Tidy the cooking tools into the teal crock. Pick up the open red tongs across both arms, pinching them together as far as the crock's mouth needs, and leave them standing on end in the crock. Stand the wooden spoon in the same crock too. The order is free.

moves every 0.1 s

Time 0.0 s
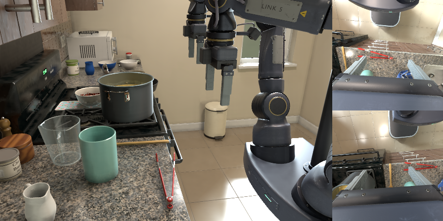C522 R528551503500600500515500401110e602513521 L533557415500600500515500401110e601511377

R501499500 L501499500500500500465
L496506500500496500500
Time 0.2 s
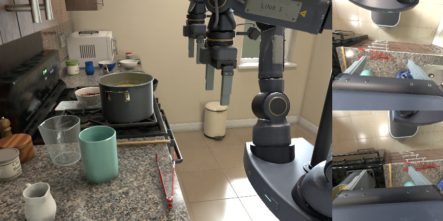C522 R528551503500600500515500401110e601513521 L533557415500600500515500401110e600511377

L489516501500489500500
L483525502500482500500
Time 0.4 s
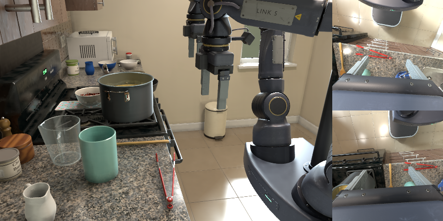C522 R528551503500600500515500401110e601513521 L530561415500600500526500403093e599511378

L480530503500477501500
L480531503500475501500
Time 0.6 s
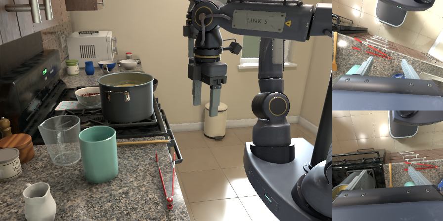C522 R528551503500600500515500401110e601513521 L525568416500600500542500409075e596512380

R502499499 L481530503500475500500
L482530503500474500500
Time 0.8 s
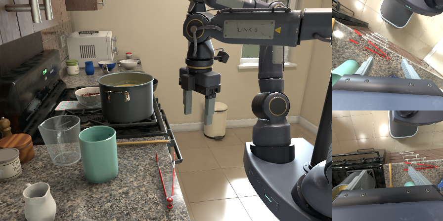C522 R528551503500600500515500401110e601513521 L521574417501600500558499419075e592512382

L483531504500474501500
L484531503500474501500
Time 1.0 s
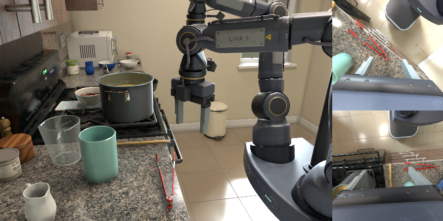C522 R528551503500600500515500401110e602513521 L517581418500600499573499432075e589513385

L484531503501474501500
L484533502501474501500
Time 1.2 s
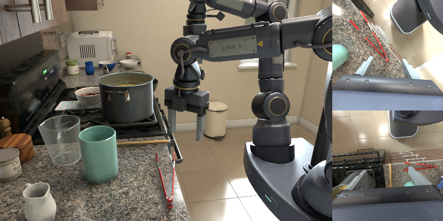C522 R528551503500600500515500401110e602513521 L513588418500600500585500447075e585514387

L484535501500474500500
L484536501500474500500
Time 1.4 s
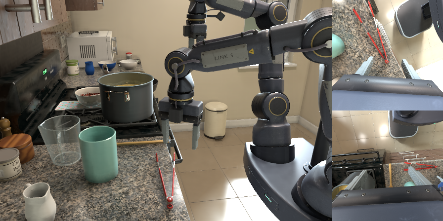C522 R528551503500600500515500401110e602513521 L510596419501600500593499464075e581516390

L484539501500474501500
L486541501500475501500
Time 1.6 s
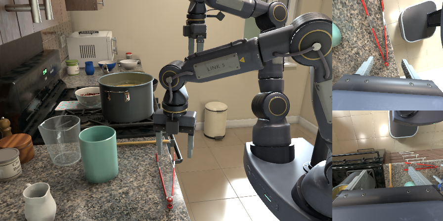C522 R528551503500600500515500401110e602513521 L506605419500600500598500483075e577518394

L488543501500476501500
L491538500500482501500
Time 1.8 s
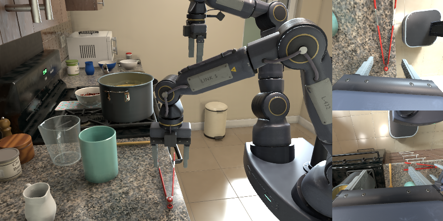C522 R528551503500600500515500401110e602513521 L504614419500600499600500499075e572521397

L495528500500490500500
L498517500
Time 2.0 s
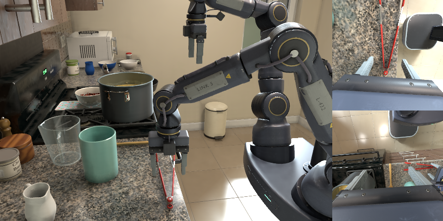C522 R528551503500600500515500401110e602513521 L503619419501600499600499505075e569523399

L500506500501499501500
hold
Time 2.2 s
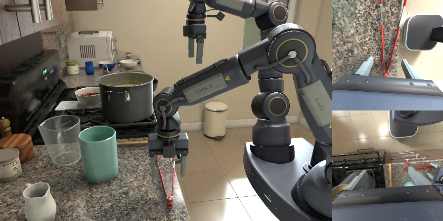C522 R528551503500600500515500401110e602513521 L502620419500600500600500506075e568523400

hold
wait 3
L502499500
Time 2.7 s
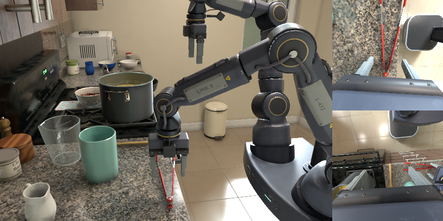C522 R528551503500600500515500401110e602513521 L502620419500600500600500506075e568523399

hold
hold
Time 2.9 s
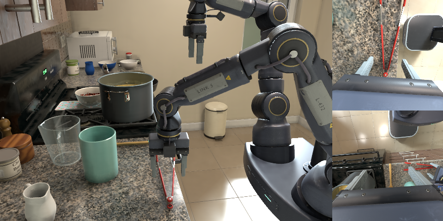C522 R528551503500600500515500401110e602513521 L503620420500600500600500506075e569523399

L501501499
L502511497
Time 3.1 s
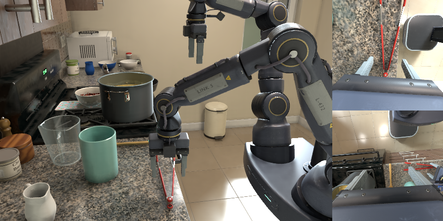C522 R528551503500600500515500401110e602513521 L503621419500600500600500506075e569523399

L503521496
L503523497
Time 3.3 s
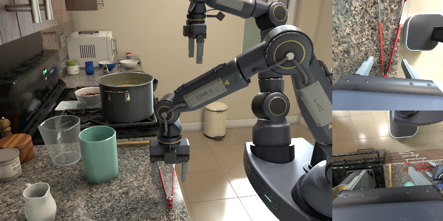C522 R528551503500600500515500401110e602513521 L503626419500600500600500506075e567524400

L502519499
L501516499
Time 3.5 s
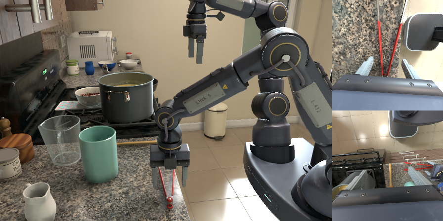C522 R528551503500600500515500401110e602513521 L503630419500600500600500506075e565525400

L501512499
L501507499
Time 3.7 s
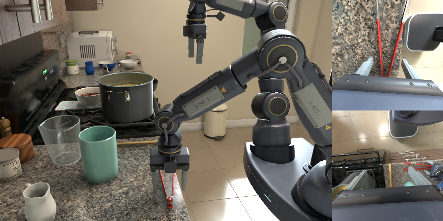C522 R528551503500600500515500401110e602513521 L503632418500600500600500506075e564526401

hold
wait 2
L501499500500500500460
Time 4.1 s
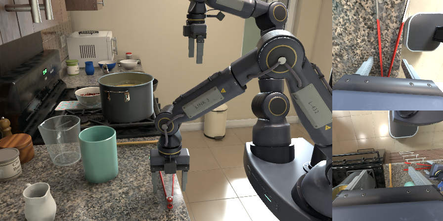C522 R528551503500600500515500401110e602513521 L503633418500600500600500506075e564527401

L501499500500500500460
L501499500500500500460
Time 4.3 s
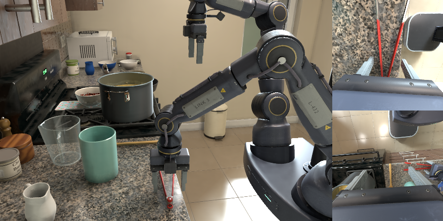C522 R528551503500600500515500401110e602513521 L503633419500600500600500506065e564527401

L501499499500500500460
L501499499500500500460
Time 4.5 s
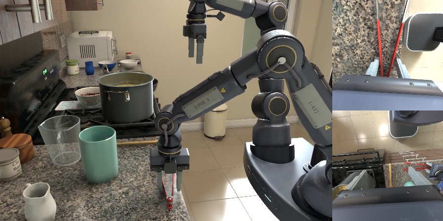C522 R528551503500600500515500401110e602513521 L503633419500600500600500506037e564527401

L501500499500500500460
L501500500500500500467
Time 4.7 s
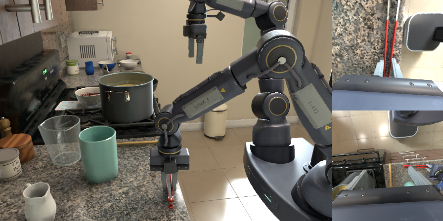C522 R528551503500600500515500401110e602513521 L503633419500600500600500506014e564527401

hold
hold
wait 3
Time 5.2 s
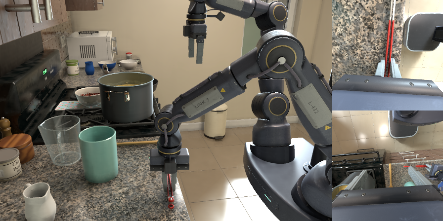C522 R528551503500600500515500401110e602513521 L503633419500600500600500506013e564527401

L497485498499502501500
L492470497498504503500
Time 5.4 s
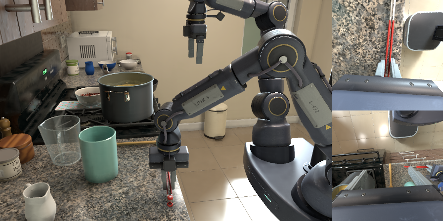C522 R528551503500600500515500401110e602513521 L502629418499600499600501504013e564526401

L486455497497507506500
L483449497495511509500
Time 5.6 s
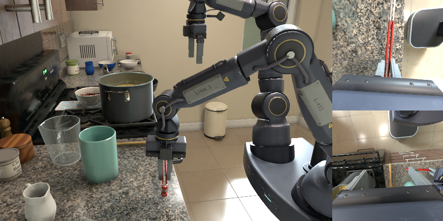C522 R528551503500600500515500401110e602513521 L499619418494600496600506498013e568524400

L485453498495511509500
L489464499496510507500
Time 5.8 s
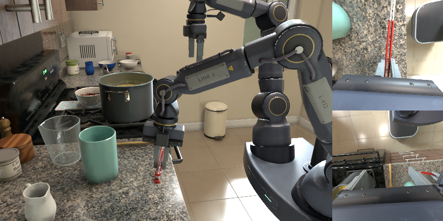C522 R528551503500600500515500401110e602513521 L495610418487599493599512489013e571521400

L494480499498506504500
L499494499
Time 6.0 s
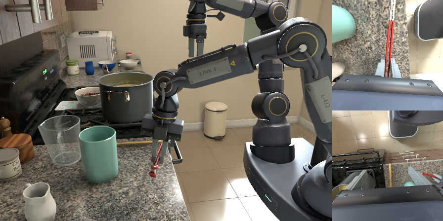C522 R528551503500600500515500401110e602513521 L494607417485599492598514485013e573520400

L501498499500500501500
hold
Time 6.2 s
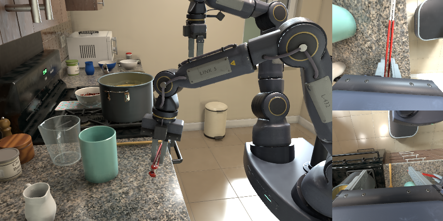C522 R528551503500600500515500401110e602513521 L494607417484598492598514485013e573520400

L501499500
L500497500500501500500
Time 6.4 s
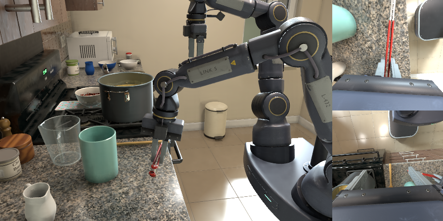C522 R528551503500600500515500401110e602513521 L494607417484598492598514485013e573520400

L493483501498506504500
L486467502495512509500
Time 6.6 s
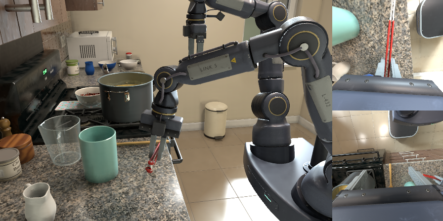C522 R528551503500600500515500401110e602513521 L492602418480598491596518479013e574520400

L482456503493517513500
L479452504491520515500
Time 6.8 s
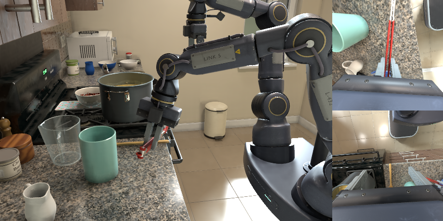C522 R528551503500600500515500401110e602513521 L488592419469594489590526465013e577518399

L478452506490521517500
L478456507490521517500
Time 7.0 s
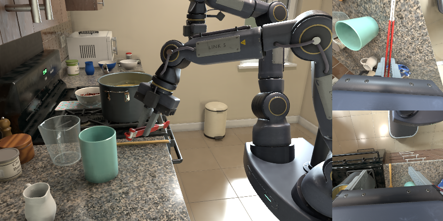C522 R528551503500600500515500401110e602513521 L483583420455589487580533449013e580517399

L477460508491522516500
L476463509491522516500
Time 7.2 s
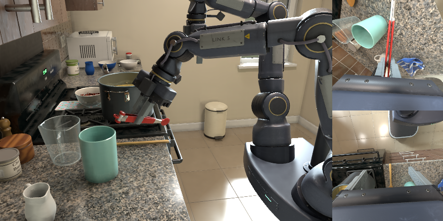C522 R528551503500600500515500401110e602513521 L477575422444582490566537435013e582516398

L475465509491521516500
L475465511490521517500
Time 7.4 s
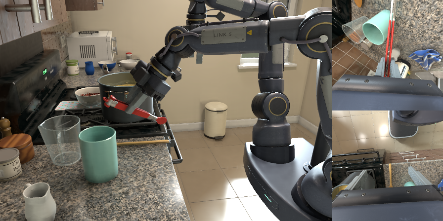C522 R528551503500600500515500401110e602513521 L472567424433574494550539423013e583515397

L475467511490521516500
L474469512491522516500
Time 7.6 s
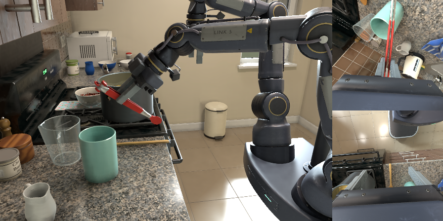C522 R528551503500600500515500401110e602513521 L466560427424565500532537413013e582515396

L472472514491522516500
L470474516491522517500
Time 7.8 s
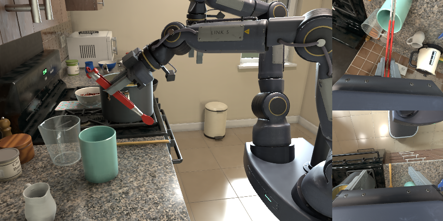C522 R528551503500600500515500401110e602513521 L459555430418556508513533407013e581516395

L466476519491522517500
L462478520491521516500
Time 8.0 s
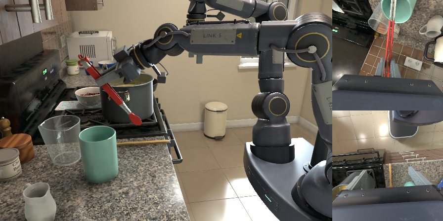C522 R528551503500600500515500401110e602513521 L452550435414547518494527404013e576518393

L456482521491520515500
L453485521492519514500
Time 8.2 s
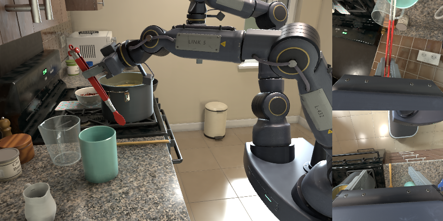C522 R528551503500600500515500401110e602513521 L442546440412540528478518404013e567523391

L461491515495514511500
L472494509497509507500
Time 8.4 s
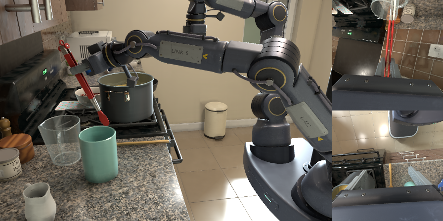C522 R528551503500600500515500401110e602513521 L434545443413534535468513406013e558531390

L487497505
L497499501500501501500
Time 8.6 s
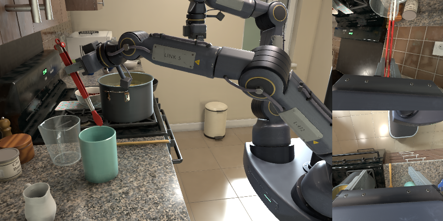C522 R528551503500600500515500401110e602513521 L431545443413533536466512407013e554535391

hold
hold
hold
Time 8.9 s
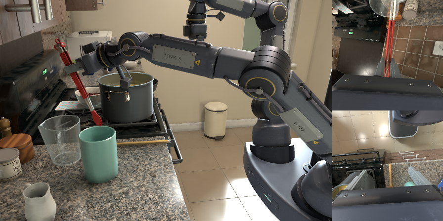C522 R528551503500600500515500401110e602513521 L431545443413533536466512407013e554535391

hold
L502515500
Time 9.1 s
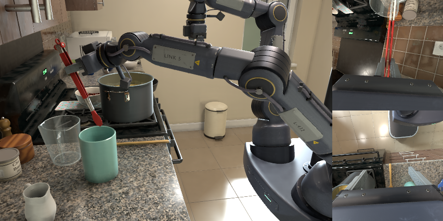C522 R528551503500600500515500401110e602513521 L431545443413533536466512407013e554535391

L502532499501500500500
L502549498501500501500
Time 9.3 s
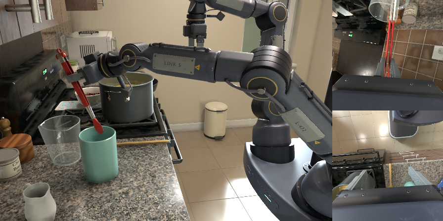C522 R528551503500600500515500401110e602513521 L431554443413533536466512407013e554535390

L503556498
L503556500
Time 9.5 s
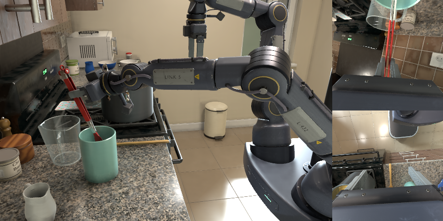C522 R528551503500600500515500401110e602513521 L432566443413532536466512407013e554535390

L503549501
L504535500
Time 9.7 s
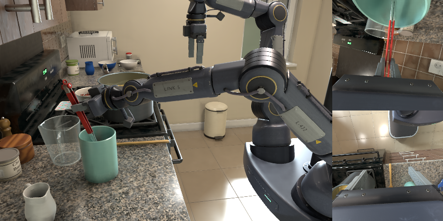C522 R528551503500600500515500401110e602513521 L432576444413532537466512407013e553536391

L504525499
L504518499
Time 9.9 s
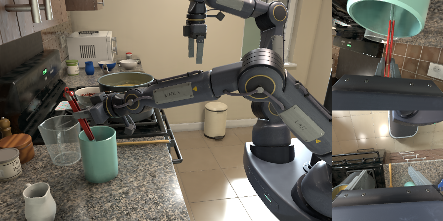C522 R528551503500600500515500401110e602513521 L432581443413532536466512407013e553537393

L503515499
L502509500
